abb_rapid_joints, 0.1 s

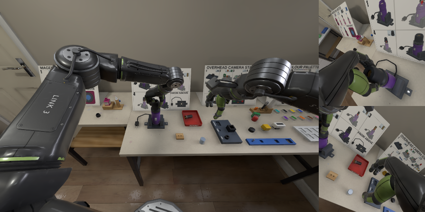R joints 104 45 -84 117 -106 81 -119, 471 -122 247, 0 0 -100, 98 21 0, 56, tips 15 11 124, 24 82 125, 7 82 125, -10 41 66, -21 39 59. L joints 112 16 -116 85 86 -98 132, 539 145 169, 0 0 -100, -35 -94 0, 35, tips 15 -22 124, 23 -73 125, 6 -72 125, -10 -40 63, -21 -39 57. Torso joints 352. Base. Camera 105 18 550, 74 18 -65, 23 -97 0
T_ROB_R: MoveAbsJ [103.8,44.9,-83.8,116.9,-106.3,81.4,-118.7], vmax, fine, tool0;
T_ROB_R: g_MoveTo 55.9;
T_ROB_R: Set_thumb [15.0,11.2,124.0];
T_ROB_R: Set_index [23.9,82.3,125.0];
T_ROB_R: Set_middle [6.5,82.0,124.7];
T_ROB_R: Set_ring [-9.7,40.5,65.8];
T_ROB_R: Set_little [-21.1,39.1,59.4];
T_ROB_L: MoveAbsJ [112.4,16.1,-116.4,85.1,86.1,-98.2,131.9], vmax, fine, tool0;
T_ROB_L: g_MoveTo 35.3;
T_ROB_L: Set_thumb [14.8,-22.2,123.8];
T_ROB_L: Set_index [23.5,-73.0,125.1];
T_ROB_L: Set_middle [6.4,-71.9,124.6];
T_ROB_L: Set_ring [-10.1,-40.2,62.8];
T_ROB_L: Set_little [-20.9,-39.1,56.6];
Set_torso [352.5];
Set_base [0.0,0.0,0.0];

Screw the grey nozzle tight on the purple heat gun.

T_ROB_R: MoveAbsJ [103.7,44.9,-83.8,116.8,-106.3,81.4,-118.7], vmax, fine, tool0;
T_ROB_R: g_MoveTo 55.5;
T_ROB_R: Set_thumb [15.1,11.3,124.0];
T_ROB_R: Set_index [23.8,81.7,125.0];
T_ROB_R: Set_ring [-9.8,40.4,65.0];
T_ROB_R: Set_little [-21.6,39.1,59.6];
T_ROB_L: MoveAbsJ [115.1,23.3,-117.2,96.8,76.8,-86.2,115.3], vmax, fine, tool0;
T_ROB_L: g_MoveTo 20.6;
T_ROB_L: Set_thumb [17.8,-52.0,114.8];
T_ROB_L: Set_index [21.7,-55.1,121.1];
T_ROB_L: Set_middle [5.3,-55.0,119.8];
T_ROB_L: Set_ring [-10.1,-40.3,60.4];
T_ROB_L: Set_little [-20.0,-39.1,54.2];
Set_base [0.1,0.0,0.0];
